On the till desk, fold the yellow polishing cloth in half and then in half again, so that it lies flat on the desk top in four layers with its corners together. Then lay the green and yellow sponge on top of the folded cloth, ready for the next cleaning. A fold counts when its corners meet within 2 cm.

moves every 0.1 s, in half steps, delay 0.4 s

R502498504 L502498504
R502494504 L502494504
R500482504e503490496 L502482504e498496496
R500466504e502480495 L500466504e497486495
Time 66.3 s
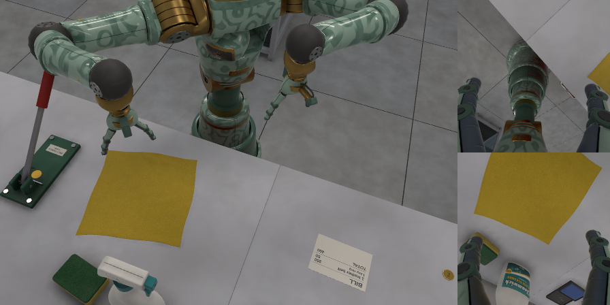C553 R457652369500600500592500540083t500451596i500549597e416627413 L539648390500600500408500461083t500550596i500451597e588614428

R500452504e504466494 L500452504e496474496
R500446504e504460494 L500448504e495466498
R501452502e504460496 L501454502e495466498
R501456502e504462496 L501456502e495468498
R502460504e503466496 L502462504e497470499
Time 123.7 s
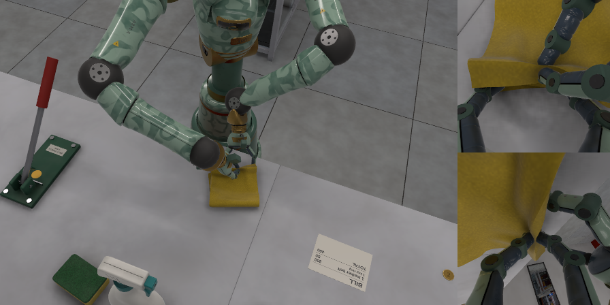C553 R514695383545583533487470595000t500496598i500506599e443632395 L516700388505580440400500492049t500530596i500471597e564628420

R500510502490500501500 L500482506
R502510500484500499500 L500488502
R502510500478500499500 L502492498
R502508500478500499500 L502496498
R500504500486500499500
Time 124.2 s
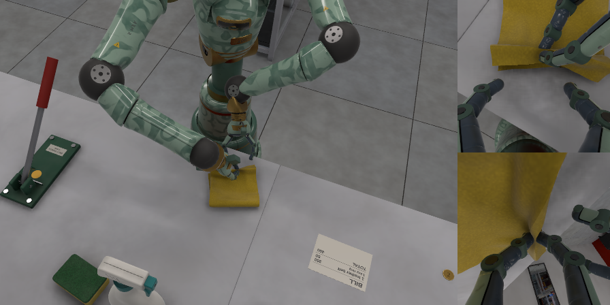C553 R514697383545584531487472595000t500496598i500506599e443633395 L516696393505580440400500492050t500531596i500470597e565626420

hold
hold
R502498502
Ri500466474
Rt500516489i500475483
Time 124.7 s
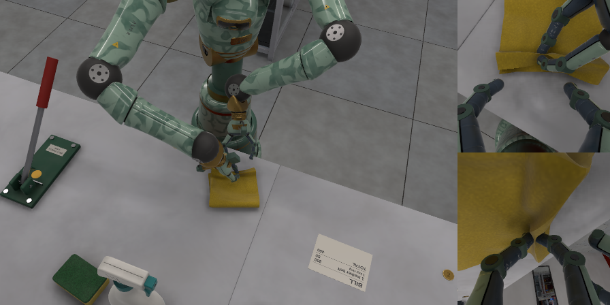C553 R514700382546587518487487598000t500496598i500506599e442633396 L516695392505580440400500492050t500531596i500470597e566625420

Rt500498497i500496495
Rt500486498i500512498
Rt500484499i500516499
Rt500485500i500517500
Rt500494500i500509500
Ri500503500
Rt500501500
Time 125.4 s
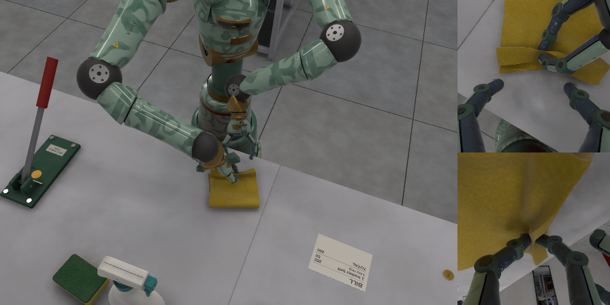C553 R514700382546587518487487598004t500492596i500506596e442633396 L516695392505580440400500492050t500531596i500470597e566625420

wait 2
R500486502 L500498504
R500476500e498484494 L500498506
R502468494496500506500
R501468486493502512500 L500498502500498500500t500504500i500496500
R500476474487504517500 L498498494500492500500
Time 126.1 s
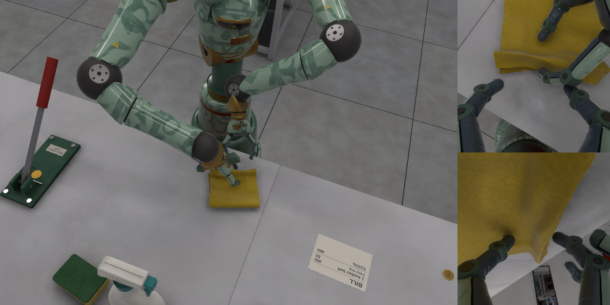C553 R514700382546587518487487598031t500479596i500521597e442633396 L516695392505580440400500492050t500531596i500470597e566625420

R500486466485506517500 L495498486500488500500
R500500464485508517500 L497496484500490500500i500498500
R498512468485508515500 L499496484
R499516480489504513500 L501498486
R497516492495502510500 L501500490
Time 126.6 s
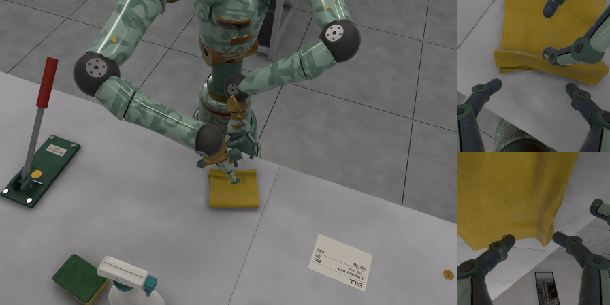C553 R514693378540591513489491599031t500479596i500521597e443629394 L516695392506580440401500489055t500533596i500468597e565625420

R500510498 L502500496
L502500500
hold
hold
R498500504 L502506504500514500500
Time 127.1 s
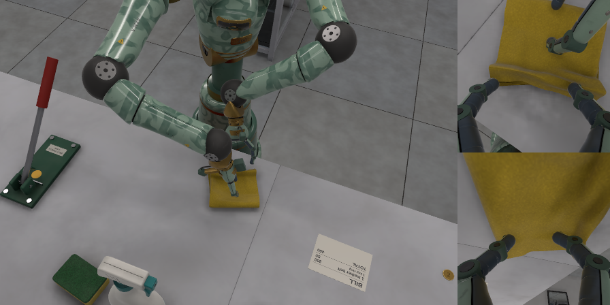C553 R513696371528596501494500600031t500479596i500521597e447629392 L515695388509580440401500485058t500535596i500466597e563626420

R498502504 L502514504500524500500
R500504504 L502516498500518500500
R500506504 L501516492500504500500
R500508504 L499516490500496500500
R500508504 L501516492500492500500
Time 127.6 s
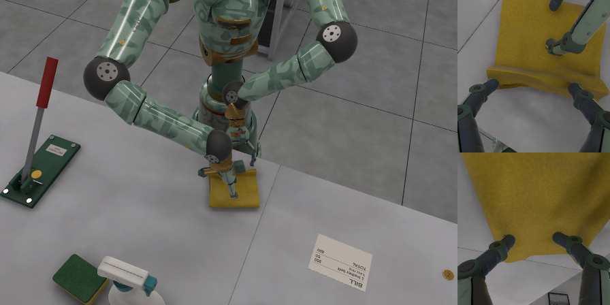C553 R513697371528596501495500600031t500479596i500521597e448629391 L515696387505580440400500491058t500535596i500466597e564626420

R500506504 L502514494498492500500
R502506504 L502512496498492500500
R502508504 L500506498
R502510502 Le494498498
R502506496
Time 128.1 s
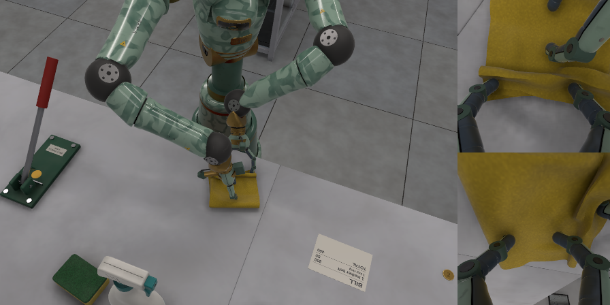C553 R513699371528596501495500600031t500479596i500521597e448630392 L515701385504580440400500492058t500535596i500466597e563628420

R501500490
R501498488 L502504502t500501500
R501498488i500499500 Li500501501
R501498488
R501498488
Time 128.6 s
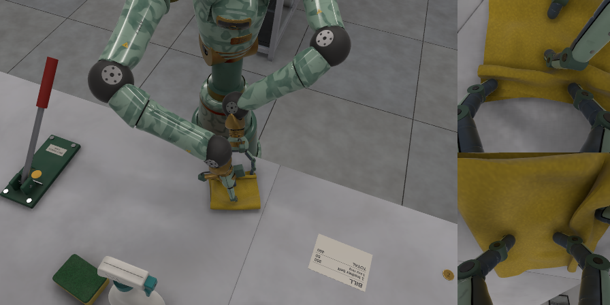C553 R513701370528596501494500600031t500479596i500521597e449631392 L515702384506579439401500490058t500534596i500465596e562629420

R501498488
R501498488i500499500 Lt500501501i500501501
Rt500497501
hold
Rt500499500 Lt500502500
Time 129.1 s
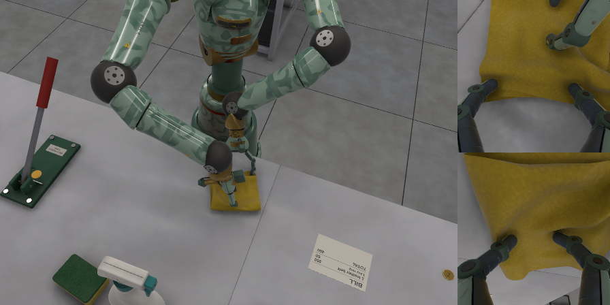C553 R513701367528596501495500600029t500481596i500521597e450631391 L515702384506579439401500490058t500534596i500465596e562629420

Li500501501
hold
R502494502
R502488502 L502504502
R500482502 L502498502
R500478502 L502490502
R502474504 L500480506
R502472504 L501474512t500499500i500501500
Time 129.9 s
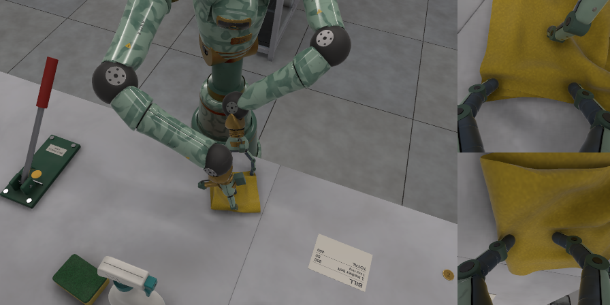C553 R513701365528596501494500600030t500479596i500520597e451631391 L515701384506579439401500490058t500535597i500465597e562629420

R500474504 L501470520t500492500i500510500
R500480504 L499472522t500485499i500519498
R500488504 L499482516t500501500i500498499
hold
Li500488500
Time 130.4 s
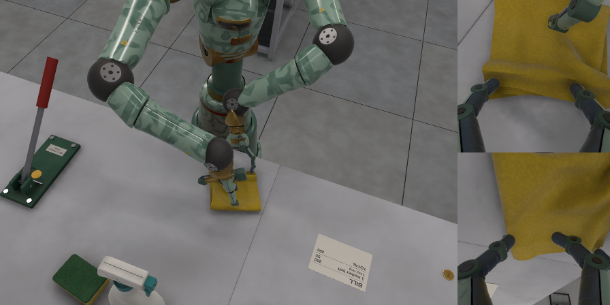C553 R513695365528596501494500600030t500479596i500520597e449629391 L515698385506580440401500490059t500536597i500466598e563627420

hold
Lt500505500i500493500
R494498504502504500500 L498498498500506500500t500513500i500486500
R486496505502510500500 L496496494500510500500
R478496507502508500500 L495496492500512500500
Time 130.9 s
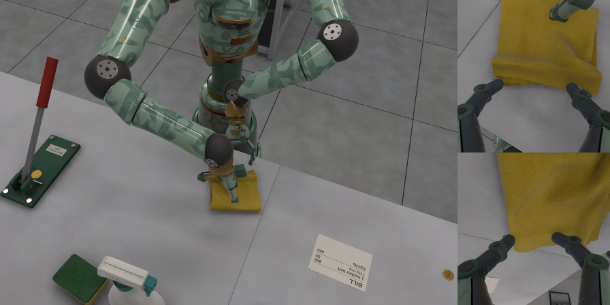C553 R513693365528596501495500600030t500479596i500520597e448628391 L515695388506580440401500490055t500534597i500468597e564625419

R477498510 L496498494500512500500
R477498512 L496500496500514500500
R479498515 L496502496500514500500
R479502515 L496506496500512500500
R481504515 L498508498500510500500
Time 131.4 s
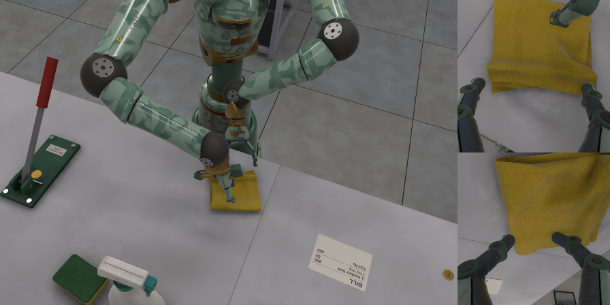C553 R510692366528596501499499600030t500479596i500520597e446627392 L514694386502580440400500496083t500547597i500453597e564624419

R485508513 L500510498500508500500
R491512513 L502512498
R495516510 L500512500500498500500
R498516506e506504498 L500514500500494500500
R500514504e510502495 L500514500498490500500
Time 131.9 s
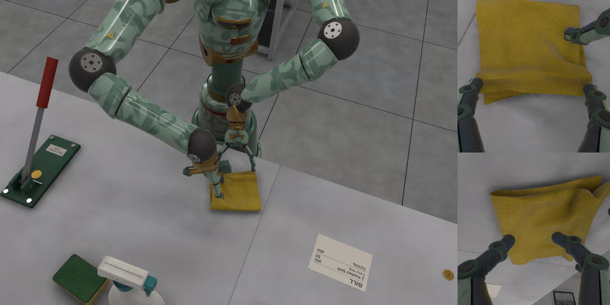C553 R504693368528596501499499600030t500479596i500520597e440626394 L513696385496580440400500507083t500548597i500453597e564623419

R502514504 L500514500498490500500
R500514506 L500514502500490500500
R500512504 L500512502500490500500
R502510502 L500508502t500499500
R502510502 Li500501500
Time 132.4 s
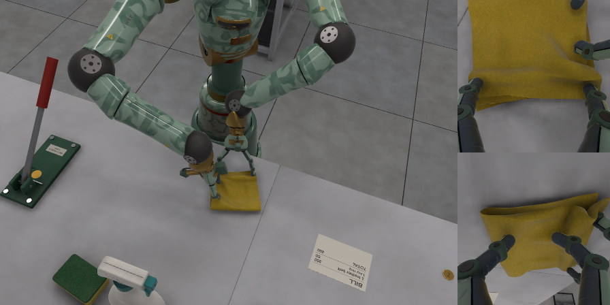C553 R503697370528596502499499600030t500479596i500520597e440627395 L513699384497580440400500505083t500548597i500453597e563627420

R502506496
R501500490 Lt500499500i500502501
R501498488 Li500503501
R501498488
R503498490 Lt500498500
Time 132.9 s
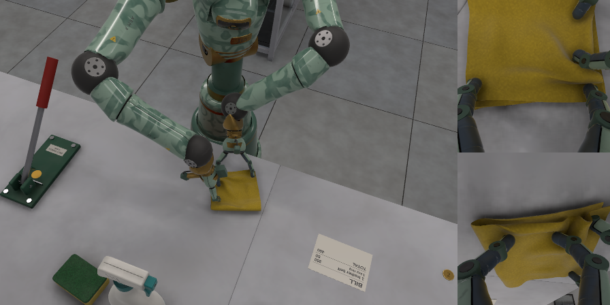C553 R503701370528596502499499600030t500479596i500520597e441629395 L512702383501579439400500499083t500548596i500452596e561629420

R503498490
R501498490 Li500504502
R499498490 Lt500498501
R500492496
R502486500 L502502504
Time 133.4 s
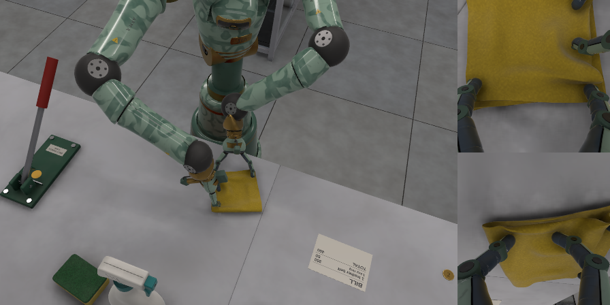C553 R503701367528596502499499600030t500479596i500520597e443629394 L512702383501579439400501499083t500548596i500452596e561629420

R502482502 L502496504t500497501i500505501
R500478504 L502488504
R500474504 L502478506t500498501
R500472504 L501472510t500500501i500501501e506476494
R500474504 L499470518t500502500i500498500
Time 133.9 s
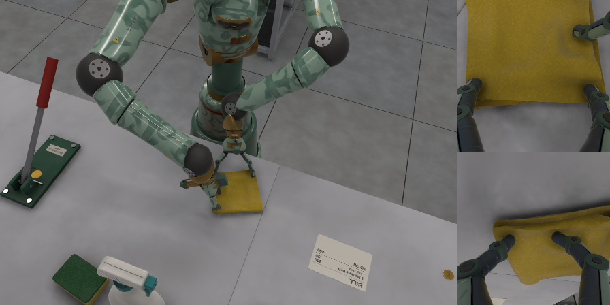C553 R503700365528596502499499600030t500479596i500520597e444629393 L512702383501579439400501499083t500548596i500452596e561629420

R502476502 L500470524
R502484502 L501480518i500498499
hold
hold
L500498502
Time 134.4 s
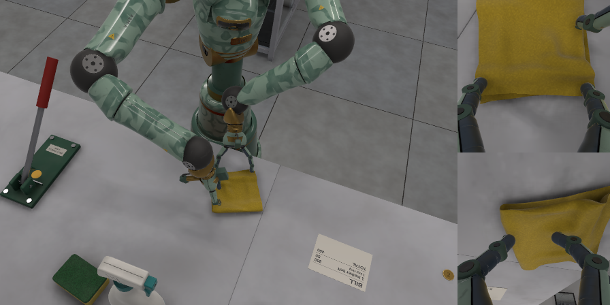C553 R503694365528596501499499600030t500479596i500520597e441626394 L512696385501580440400500499080t500546597i500455598e562625419

R498498502498500502500t500494500i500506500 L502494504
R488494495497494508500t500482500i500518500 L512474507506498502500
R475488486493488514500t500474500i500529500 L529454512514494503500
R463482478489482519500t500478500 L547442521518492505500
R454480475485480521500 L562438528518490505500
R452478473485480523500 L572442531518490505500
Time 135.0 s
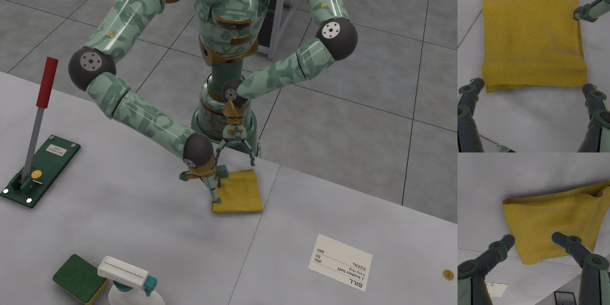C553 R503692364527596501499499600032t500478596i500521597e441626393 L512694387501580440400500499083t500547597i500453597e563623419

R452478473486478525500 L578450533518492503500e570442531
R452480471486478525500 L580456535518492503500
R450482471486480525500 L580458535518492503500
R450482471486480525500 L582458535518492503500
R452482473486478525500 L582458535518492505500
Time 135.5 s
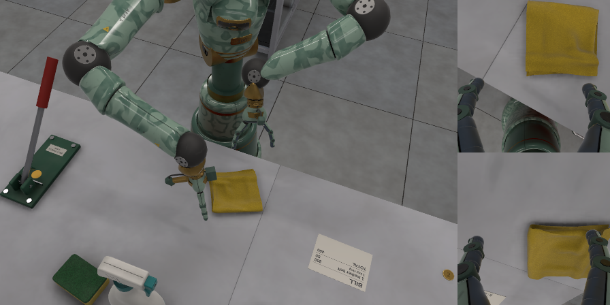C553 R493688358511599494483507598083t500451597i500549597e439622394 L526680392502588452400497491083t500547597i500453597e578610422

R450484471486478525500e494482500 L582460535518492505500
R450488471486478525500e496486500 L578462535516492503500e551462571
R448490469487480523500 L566466530514492503500e538470562
R446492469487480523500 L550474523510494501500e525482546
R444496470486478525500 L527486512506498500500
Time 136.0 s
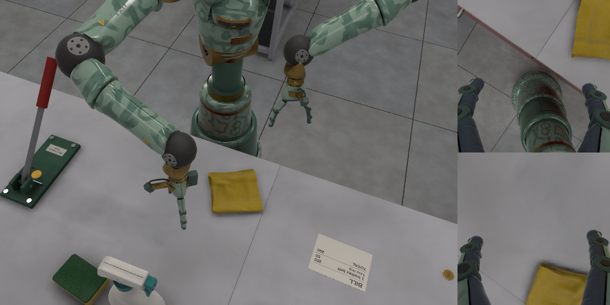C553 R479684349491598482462514591083t500451596i500550597e437618394 L547669401502595468401496483083t500547597i500453597e597597436

R444498468486478525500
R442502468486478525500 L500500502500500500500
R442504468485478523500
R442506468485480523500
R442506466486480525500
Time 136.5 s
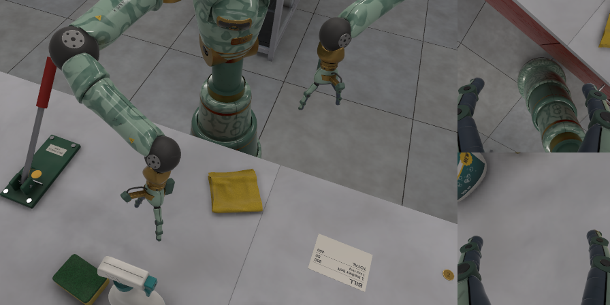C553 R464682340475591466441513580083t500451596i500550597e434616396 L562661408501598479403496478083t500547597i500453597e607590451

R442506466486478525500
R442508468485478523500
R448506473487482519500
R461504479491486515500
R479502489495492508500
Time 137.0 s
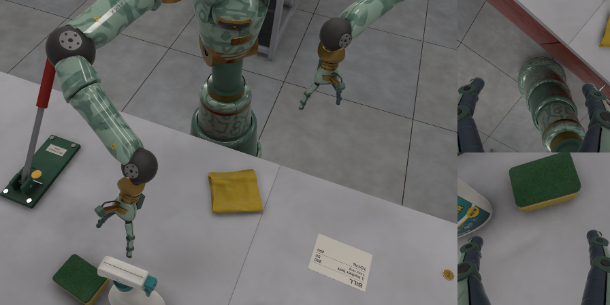C553 R448683330464578449425507565083t500451597i500550597e432617397 L562662408501598479403496478083t500547597i500453597e607591451

R496498498498498504500
hold
hold
hold
hold
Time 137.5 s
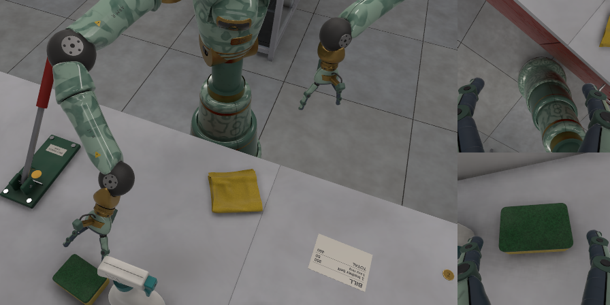C553 R436685323461567437415500553083t500451597i500550597e432620398 L562662408501598479403496478083t500547597i500453597e607591451

Rt500498499i500501499
Rt500492496i500507496
Rt500484490i500516490
Rt500480485i500521485
Rt500484486i500518486
hold
Rt500496496
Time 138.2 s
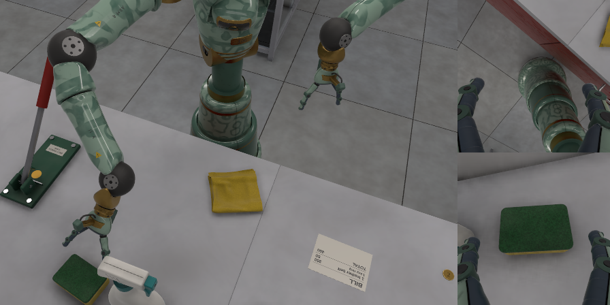C553 R437685323460567437415500553083t500446594i500553595e432620398 L562662408501598479403496478083t500547597i500453597e607591450

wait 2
R493520492t500511509i500489509
R487544481t500502503i500498503
R486554477i500498502
R487550479498498500500t500501500i500501499
R489538485t500502501
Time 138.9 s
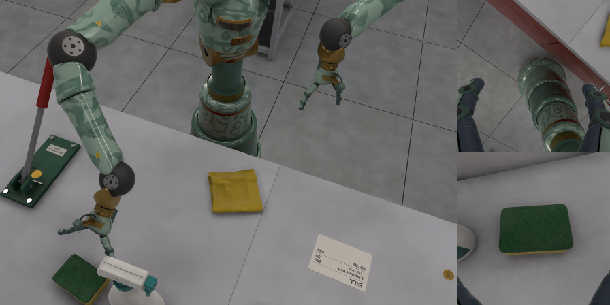C553 R437685323460567437415500553083t500427579i500572581e432620398 L562662408501598479403496478083t500547597i500453597e607591450

R493526490500500500500t500505504i500494504
R498512496t500503502i500497501
Rt500504503i500497501
Rt500502501i500501498
Rt500503502i500506495
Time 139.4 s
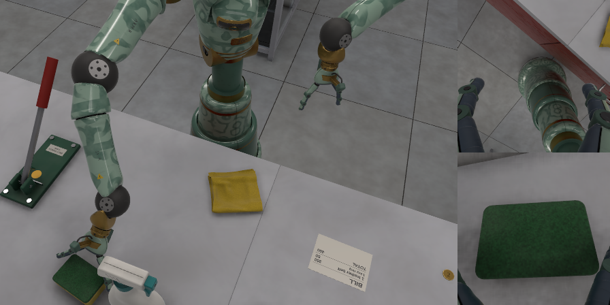C553 R433697317461566436415500552083t500433584i500566587e442629394 L562662408501598479403496478083t500547597i500453597e607591450

Rt500504503i500508493
Rt500511508i500500499
Rt500511507i500498500
Rt500512506i500497501
Rt500510503i500500499
